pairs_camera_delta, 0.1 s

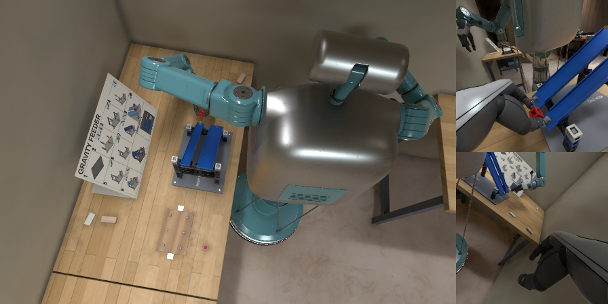R 430 -326 1296, -5 36 93, -94 -32 8, 21, tips 15 22 125, 15 73 125, 6 43 74. L -112 -167 1311, -12 81 57, -99 -16 2, 7, tips 15 -31 124, 15 -62 126, 6 -45 63. Base. Camera 1282, 5 -36 -93

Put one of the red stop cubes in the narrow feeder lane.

R: position x=+0 y=+0 z=+0 grip=+1 thumb thumb_x=+0 thumb_y=+0 thumb_z=+0 index index_x=+0 index_y=+0 index_z=+0 middle middle_x=+0 middle_y=+0 middle_z=+0 | L: position x=-2 y=+7 z=+6 rotation rx=+0.0 ry=+0.0 rz=-0.1 grip=-7 thumb thumb_x=+1 thumb_y=-8 thumb_z=-2 index index_x=+1 index_y=+8 index_z=-2 middle middle_x=+0 middle_y=+0 middle_z=+0 | base forward=+0 left=+0 turn_left=+0.0
